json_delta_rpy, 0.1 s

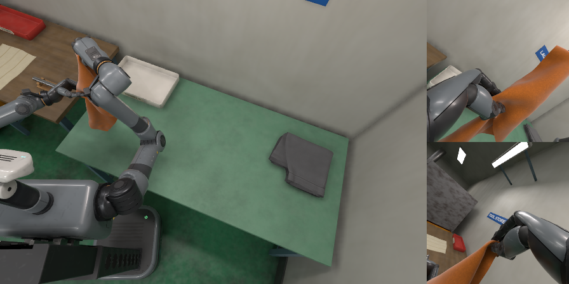R 541 -51 539, 57 51 -64, 48 43 77, 1, tips 17 37 124, 24 53 126, 6 54 125, -13 48 121. L 542 26 326, -16 -98 -8, -99 16 -1, 5, tips 16 -31 124, 24 -52 125, 6 -53 126, -13 -49 121. Base. Camera -95 -455 1162, 44 -7 -90, -1 -100 8

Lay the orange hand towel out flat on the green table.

{"right": {"position": {"x": 0.0, "y": -0.9, "z": -0.1}, "rotation": {"roll": 0.0, "pitch": 0.0, "yaw": -1.4}, "grip": 0.00}, "left": {"position": {"x": 0.5, "y": 6.9, "z": 5.0}, "rotation": {"roll": 1.2, "pitch": -0.4, "yaw": 0.5}, "grip": 0.00}}
